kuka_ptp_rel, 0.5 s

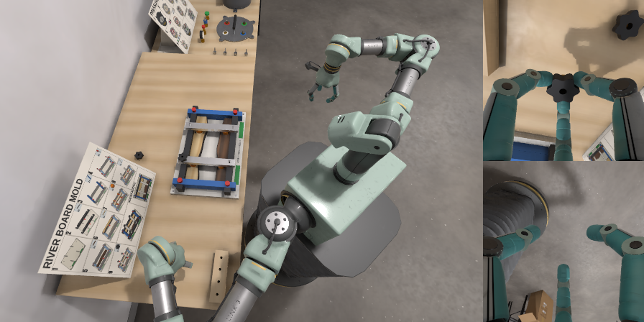R joints 118 76 -109 131 -116 112 -56, 334 -354 170, 0 0 -100, -29 -96 0, 64, tips 0 -40 147, 35 20 147, -35 20 146. L joints 83 113 -90 133 -124 101 82, 197 498 88, 0 0 -100, -5 100 0, 28, tips 0 21 146, 19 -11 146, -19 -11 146. Torso joints 379. Base. Camera 6 358 1002, 34 -27 -90, -65 -76 -1

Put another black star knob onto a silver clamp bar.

R: PTP_REL {A1 0.48, A2 0.04, A3 0.17, A4 0.01, A5 0.17, A6 0.57, A7 -0.28}
R: GRIP(63.9)
L: PTP_REL {A1 1.21, A2 -16.67, A3 8.72, A4 -3.57, A5 -0.93, A6 12.29, A7 11.54}
L: GRIP(13.4)
SET_torso({t1 -2.9})
